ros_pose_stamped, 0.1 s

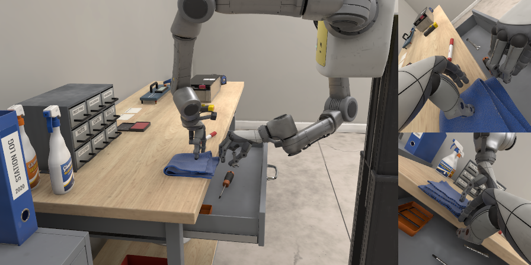R 424 35 161, 50 6 -86, 86 9 50, 14, tips 16 36 134, 26 66 135, 7 66 136, -11 44 71. L 529 33 184, 0 7 -100, -2 100 7, 49, tips 13 -18 134, 26 -83 136, 7 -84 136, -11 -44 71. Camera 282 1288 688, 18 -93 -32, -98 -18 -3
right_pose: {position: {x: 0.4239, y: 0.0349, z: 0.1607}, orientation: {x: 0.645, y: 0.718, z: 0.195, w: 0.173}}
right_gripper: {position: 0.0138}
right_thumb: {thumb_x: 0.0161, thumb_y: 0.0357, thumb_z: 0.1345}
right_index: {index_x: 0.0256, index_y: 0.0656, index_z: 0.1354}
right_middle: {middle_x: 0.0066, middle_y: 0.0659, middle_z: 0.1355}
right_ring: {ring_x: -0.0108, ring_y: 0.0439, ring_z: 0.0713}
left_pose: {position: {x: 0.5292, y: 0.0332, z: 0.1839}, orientation: {x: 0.010, y: -0.999, z: -0.034, w: 0.001}}
left_gripper: {position: 0.0495}
left_thumb: {thumb_x: 0.0132, thumb_y: -0.0179, thumb_z: 0.1343}
left_index: {index_x: 0.0257, index_y: -0.0835, index_z: 0.1357}
left_middle: {middle_x: 0.0067, middle_y: -0.0837, middle_z: 0.1356}
left_ring: {ring_x: -0.0109, ring_y: -0.0438, ring_z: 0.0714}

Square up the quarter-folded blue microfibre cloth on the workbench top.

right_pose: {position: {x: 0.4239, y: 0.0348, z: 0.1607}, orientation: {x: 0.645, y: 0.718, z: 0.195, w: 0.172}}
right_gripper: {position: 0.0137}
right_thumb: {thumb_x: 0.0159, thumb_y: 0.0355, thumb_z: 0.1345}
right_index: {index_x: 0.0256, index_y: 0.0649, index_z: 0.1357}
right_middle: {middle_x: 0.0072, middle_y: 0.0660, middle_z: 0.1357}
right_ring: {ring_x: -0.0108, ring_y: 0.0441, ring_z: 0.0714}
left_pose: {position: {x: 0.5293, y: 0.0335, z: 0.1830}, orientation: {x: 0.011, y: -0.999, z: -0.033, w: 0.001}}
left_gripper: {position: 0.0468}
left_thumb: {thumb_x: 0.0142, thumb_y: -0.0209, thumb_z: 0.1343}
left_index: {index_x: 0.0257, index_y: -0.0815, index_z: 0.1357}
left_middle: {middle_x: 0.0067, middle_y: -0.0817, middle_z: 0.1356}
left_ring: {ring_x: -0.0108, ring_y: -0.0439, ring_z: 0.0714}
